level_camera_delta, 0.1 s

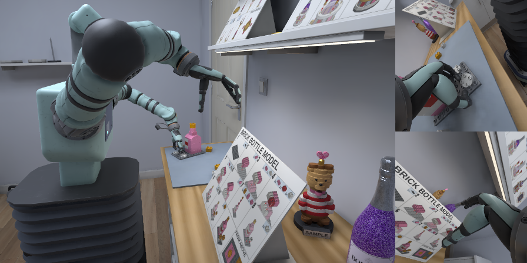R 54 120 643, 21 95 -23, 97 -23 -7, 81, tips 13 -10 103, 18 89 104, 3 89 105. L -115 480 1229, 0 100 0, -56 0 83, 16, tips 14 -20 90, 14 -59 92, 5 -37 62. Base. Camera 504, 0 29 96, 100 2 0

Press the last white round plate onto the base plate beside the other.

R500500500500500500500t500500500 L498500496500487500508t499507500i499493500m500500500 B500500500
